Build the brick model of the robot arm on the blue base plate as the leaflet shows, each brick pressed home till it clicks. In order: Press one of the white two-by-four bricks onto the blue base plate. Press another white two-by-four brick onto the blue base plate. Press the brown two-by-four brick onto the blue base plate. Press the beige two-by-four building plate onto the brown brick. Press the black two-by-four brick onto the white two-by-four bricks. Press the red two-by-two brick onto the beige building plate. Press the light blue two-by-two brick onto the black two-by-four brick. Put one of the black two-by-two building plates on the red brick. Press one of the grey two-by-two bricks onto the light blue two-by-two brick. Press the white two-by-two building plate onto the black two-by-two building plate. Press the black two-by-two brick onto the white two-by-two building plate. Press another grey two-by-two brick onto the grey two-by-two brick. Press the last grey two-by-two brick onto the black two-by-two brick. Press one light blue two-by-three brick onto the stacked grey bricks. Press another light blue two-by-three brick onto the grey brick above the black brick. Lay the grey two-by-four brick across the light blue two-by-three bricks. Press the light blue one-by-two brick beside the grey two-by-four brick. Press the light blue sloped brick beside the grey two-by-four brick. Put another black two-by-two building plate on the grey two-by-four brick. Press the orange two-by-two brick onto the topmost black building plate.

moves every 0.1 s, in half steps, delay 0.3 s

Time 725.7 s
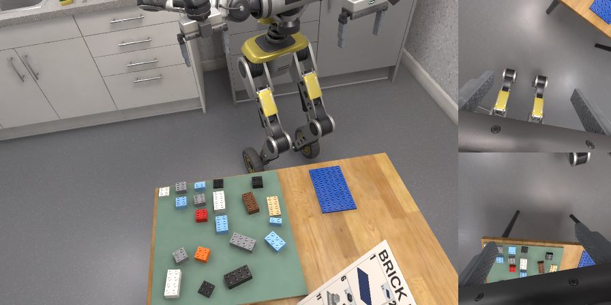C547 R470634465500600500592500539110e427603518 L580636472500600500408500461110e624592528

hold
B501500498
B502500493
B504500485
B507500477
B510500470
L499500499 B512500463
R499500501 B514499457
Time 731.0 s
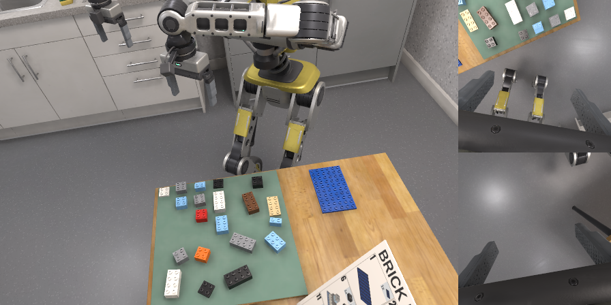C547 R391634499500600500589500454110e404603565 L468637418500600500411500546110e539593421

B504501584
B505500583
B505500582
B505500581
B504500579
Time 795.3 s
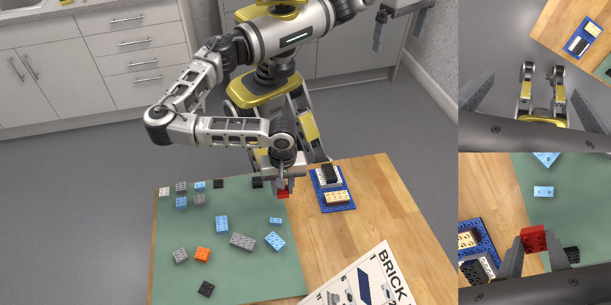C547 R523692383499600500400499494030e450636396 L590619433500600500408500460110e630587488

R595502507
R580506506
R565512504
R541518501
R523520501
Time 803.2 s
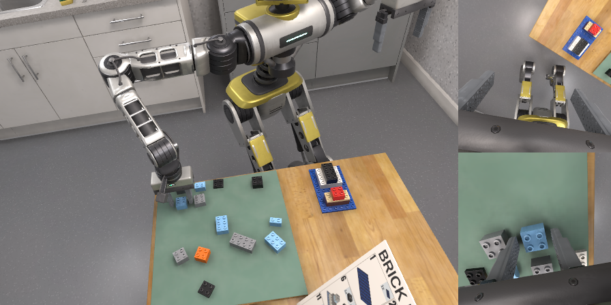C547 R441707390500600500401500488046e407627449 L590619433500600500408500460110e631587489

R500502500500500500460
R500502500500500500465
hold
hold
hold
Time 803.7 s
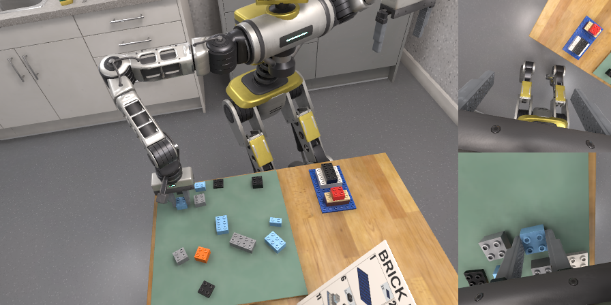C547 R441707390500600500401500488030e407627449 L590619433500600500408500460110e631587489

R500474500
R504446499
R531436499
R564440497
R589458498
R603478499500502500500
R608492501
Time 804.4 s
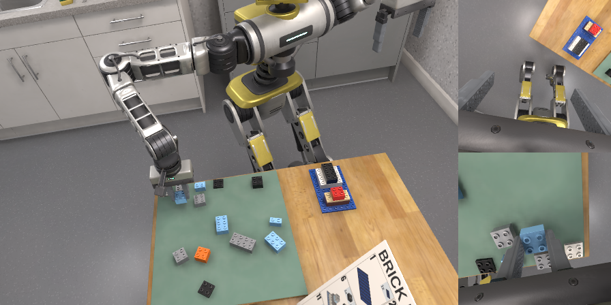C547 R445696390500600500401500489030e407627448 L590619433500600500408500460110e631587489

R609496502
R610496504501502499500
R610496507
R610498509
R608498511
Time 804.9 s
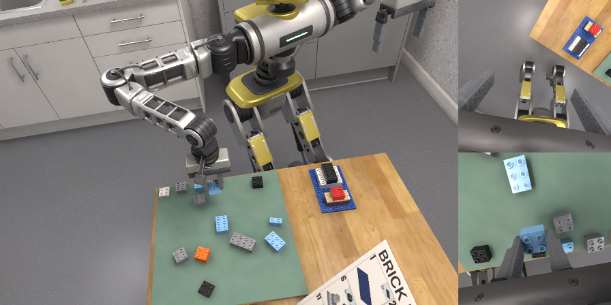C547 R477691390500600500401500490030e415630427 L590619433500600500408500460110e631587488

R608496513499502499500e578512420
R608496516e587510426
R607496518e595506432
R608498519
R606496520500502500500
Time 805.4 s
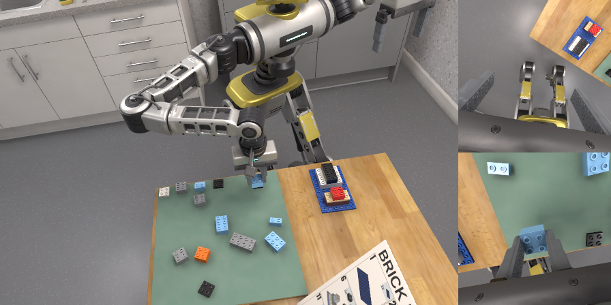C547 R504690394500600500400500491030e435635404 L590619433500600500408500460110e631587488

R606496523
R602498524
R596500524500500497500
R582504523
R565510519
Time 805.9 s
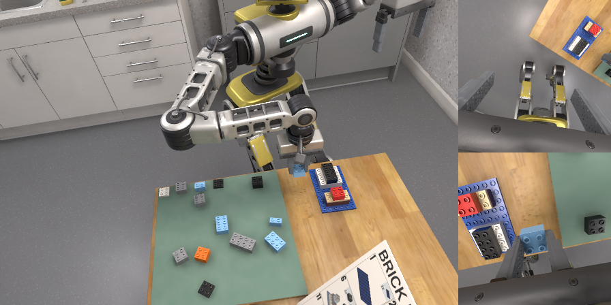C547 R533690400499600500400499492030e465637391 L590619433500600500408500460110e630587488

R543518512
R524520506500502500500
R508518503
R501512501
R500508500
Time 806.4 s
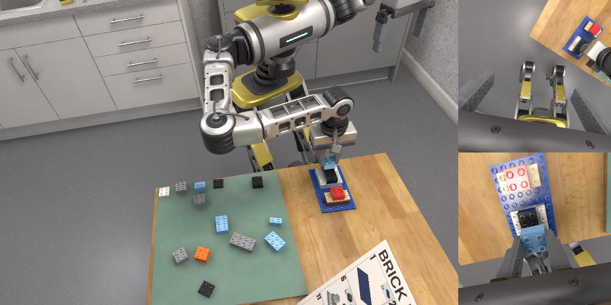C547 R551692405500600500400500492030e481639390 L590619433500600500408500460110e630587488

R500506500
hold
hold
R500500500
hold
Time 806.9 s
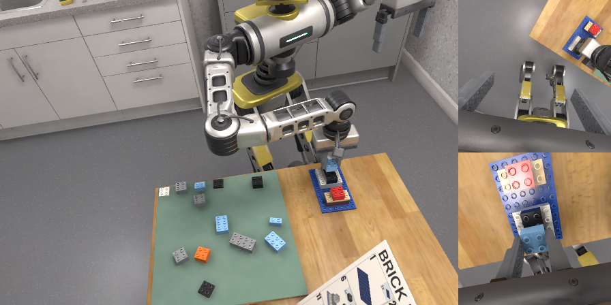C547 R552695405500600500400500493030e481640390 L590619433500600500408500460110e630587489

hold
R500506500
R499512499
R499514499
R500510500
R499508501
R499508501
R500512500
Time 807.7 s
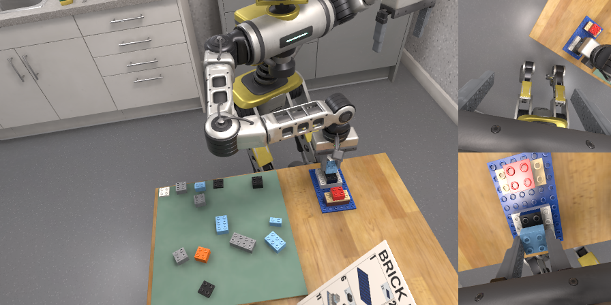C547 R552698405500600500400500493030e481641390 L590619433500600500408500460110e630587489

R500516500
R500518500
R500516500
R500518500
R500516500
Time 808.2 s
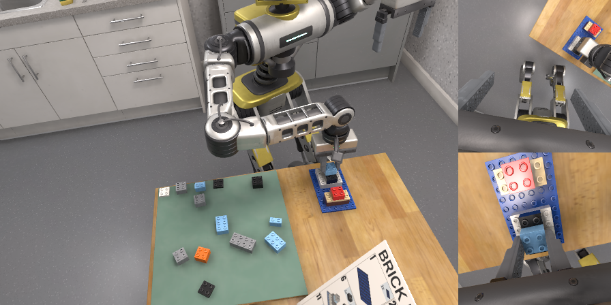C547 R552699405500600500400500493030e481642390 L590619433500600500408500460110e630587488

R500512500
R500506500
R500500500
R500496500
hold
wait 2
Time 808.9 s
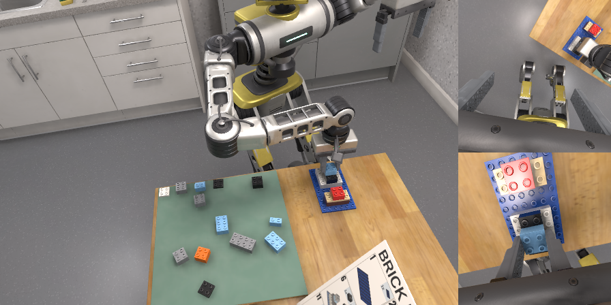C547 R552699405500600500400500493030e481642390 L590619433500600500408500460110e630587489

R500502500
R500504500500500500510
R500504500500500500509
hold
hold
R500496500
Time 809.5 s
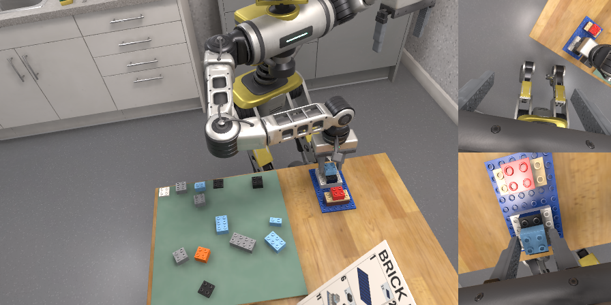C547 R552699405500600500400500493039e481642390 L590619433500600500408500460110e630587489

R499474501
R490450501e495470497
R457446500e458466497
R422458502500502500507
R399480504
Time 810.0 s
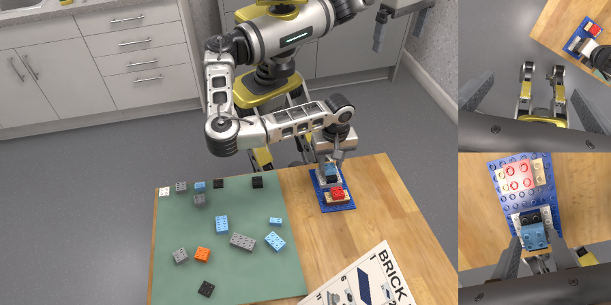C547 R551694405500600500400500493039e480639390 L590619433500600500408500460110e630587488

R392498502500502500500
R391508503
R389510505501502501500
R388512503501502501500
R388512503501502501500
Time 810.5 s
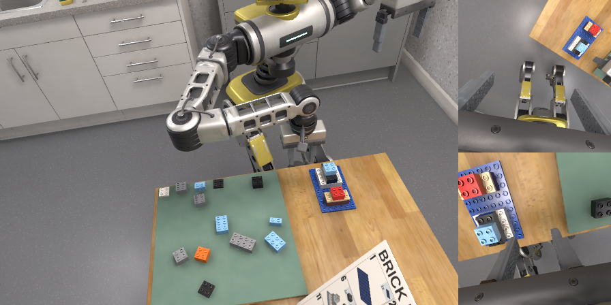C547 R522689406501600500400501494046e453636395 L590619433500600500408500460110e631587489

R389512505500502500500
R389512505500504500500
R391512503
R392512502500502503500
R399514504e444480606
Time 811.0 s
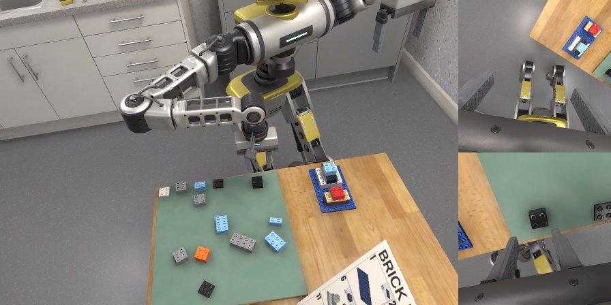C547 R494692407501600500400501497046e422633417 L590619433500600500408500460110e631587489

R415518503
R440520502500502500500
R463522501
R484514500
R494504500
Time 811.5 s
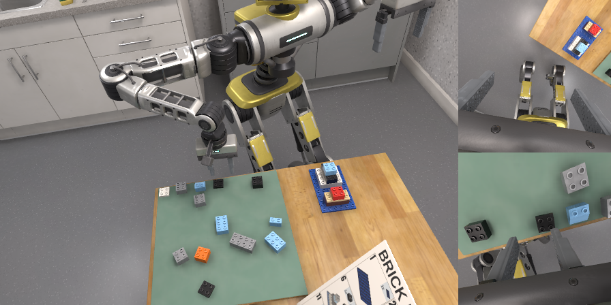C547 R470696407500600500400500498046e408627443 L590619433500600500408500460110e631587489

R500500500
hold
R500504500
R500518500
R500534500
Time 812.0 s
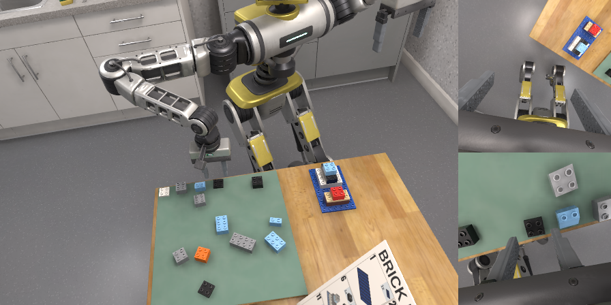C547 R468698407500600500400500499046e408627444 L590619433500600500408500460110e630587489

R500540500
R500536500
R500528500
R500518500
R500508500
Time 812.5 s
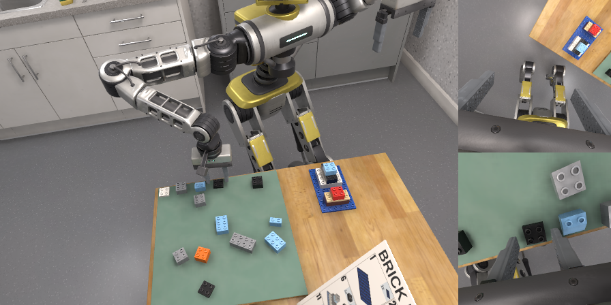C547 R468706407500600500400500499046e409627441 L590619433500600500408500460110e630587489

hold
R500500500
R500500500500500500460
R500502500500500500460
R500502500500500500460
R500500500500500500490
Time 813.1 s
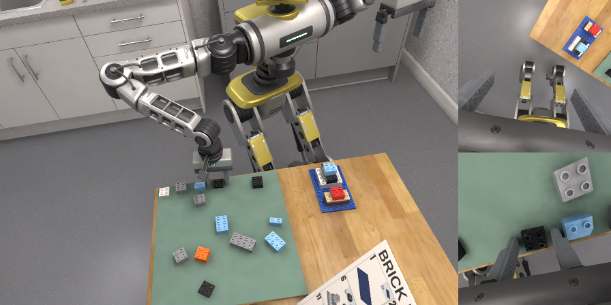C547 R468709407500600500400500499046e409627440 L590619433500600500408500460110e630587489

R500500500500500500490
R500500500500500500490
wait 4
R500474500
R504446499
R532434493
R560438484
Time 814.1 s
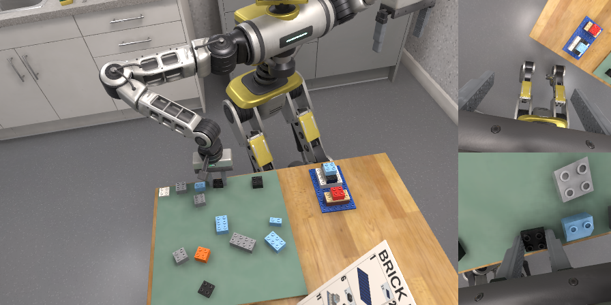C547 R468708407500600500400500499030e409627441 L590619433500600500408500460110e630587489

R584456477501498501500
R599474473
R606486472500498500500
R606490472
R606492472500498497500e588512409
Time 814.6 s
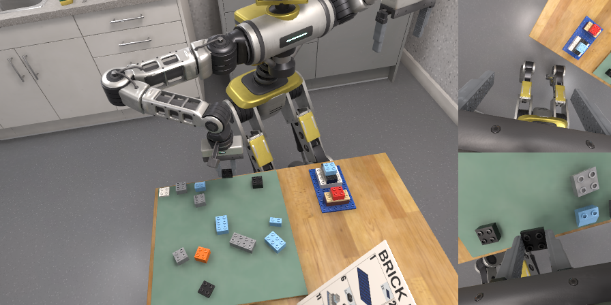C547 R482694404499600500400499498030e417631424 L590619433500600500408500460110e630587489

R605494471499496499500e594504419
R605492471
R605492474500498500500
R605492474
R605492471499498499500
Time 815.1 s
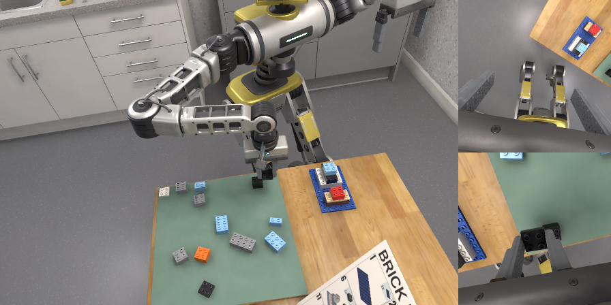C547 R511691396499600500400499495030e442635400 L590619433500600500408500460110e630587488

R601494472499496499500
R595496474
R582502478
R566508481
R542516487
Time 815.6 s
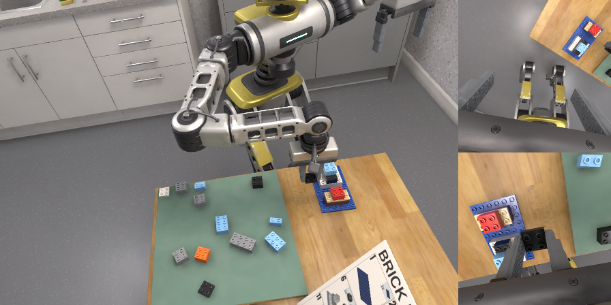C547 R540689389499600500400499493030e471636390 L590619433500600500408500460110e630587488

R523520493
R510518496
R503512500
R500508500
R499506499
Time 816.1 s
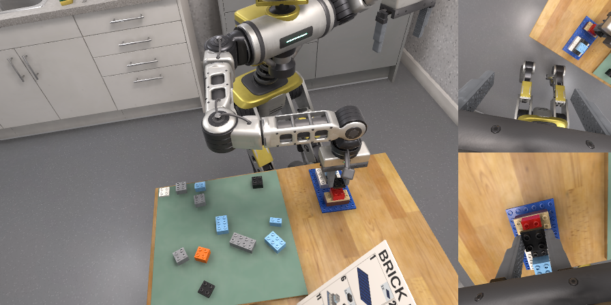C547 R553693385500600500400500493030e481638390 L590619433500600500408500460110e630587488

hold
hold
hold
R500508500500498500500
R500514500
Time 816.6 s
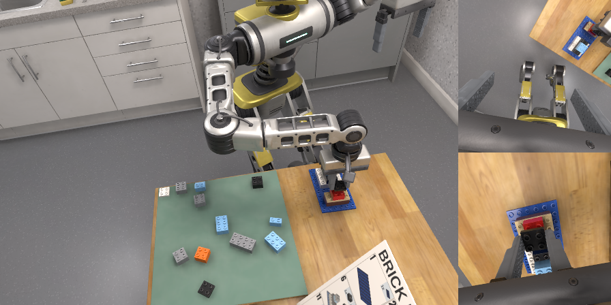C547 R553694385500600500400500493030e481639390 L590619433500600500408500460110e630587488

R500514500
R500512500
R500510500
R500510500
R500508500
R500508500
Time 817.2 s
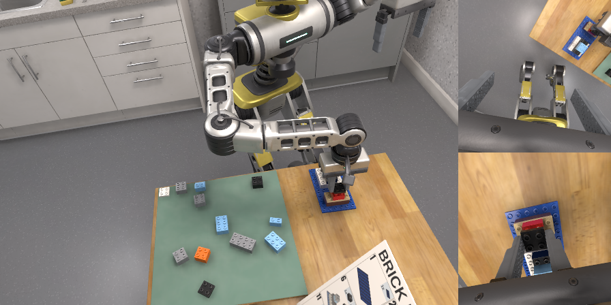C547 R553697385500600500400500492030e481640390 L590619433500600500408500460110e630587488

R500512500
R500516500
R500518500
R500518500
hold
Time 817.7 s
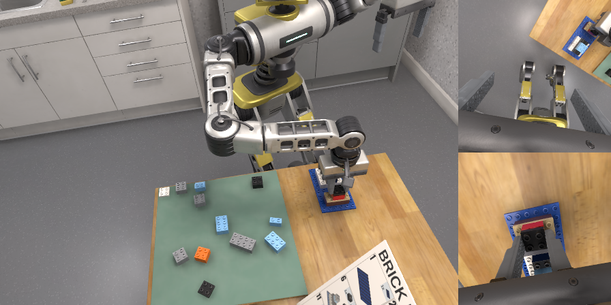C547 R553699385500600500400500492030e481641390 L590619433500600500408500460110e630587488

hold
R500512500
R500506500
R500500500
R500498500
R499496501
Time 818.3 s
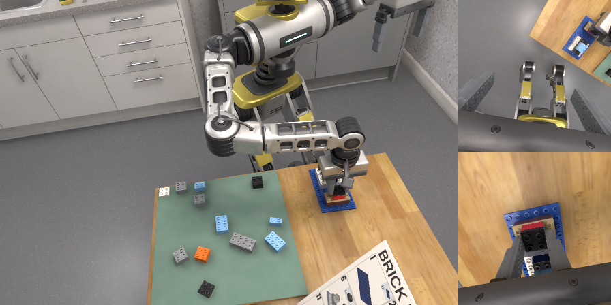C547 R553699385500600500400500492030e481641390 L590619433500600500408500460110e630587489

hold
R500498500
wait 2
R500502500
R500504500500500500510
R500504500500500500508
R500498500
